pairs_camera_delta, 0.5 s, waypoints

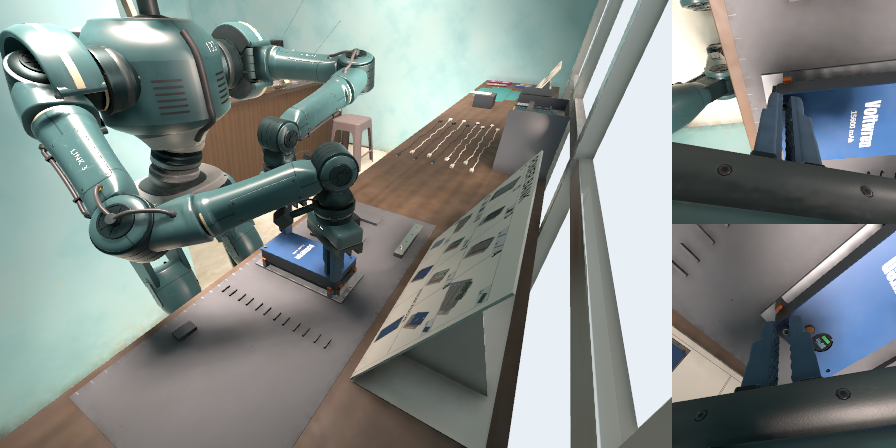R -5 88 598, -1 84 55, -51 -48 72, 11. L -113 7 722, -2 84 54, 63 43 -65, 5. Base. Camera 462, 2 -84 -54

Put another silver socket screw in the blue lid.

R: position x=+0 y=+0 z=+0 | L: position x=+5 y=+5 z=-2 rotation rx=-0.1 ry=-0.1 rz=-0.2 grip=-5 | base forward=+0 left=+0 turn_left=+0.0
